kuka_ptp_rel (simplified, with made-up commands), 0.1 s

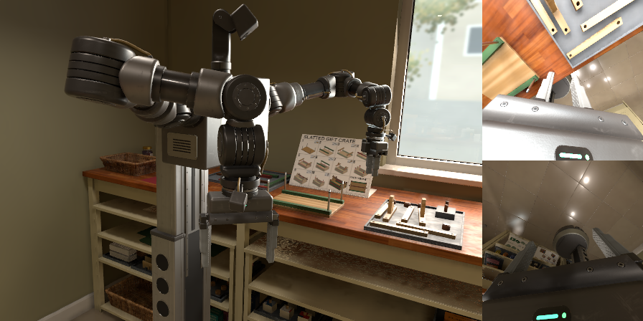R joints 117 64 -121 114 -79 8 2, 435 -454 209, 0 0 -100, -70 -71 0, 110. L joints 119 64 -125 114 -78 8 2, 434 454 211, 0 0 -100, 70 -72 0, 33. Torso joints 877. Base. Camera 790 -990 515, -54 82 -19, 83 56 3

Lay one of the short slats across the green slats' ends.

R: PTP_REL {A1 0.03, A2 0.02, A3 0.01, A4 0.07, A5 -0.02, A6 -0.01, A7 0.05}
L: PTP_REL {A1 0.02, A2 0.05, A3 0.00, A4 0.04, A5 -0.01, A6 -0.01, A7 -0.01}
SET_base({forward 0.6, left 0.0, turn_left 0.77})
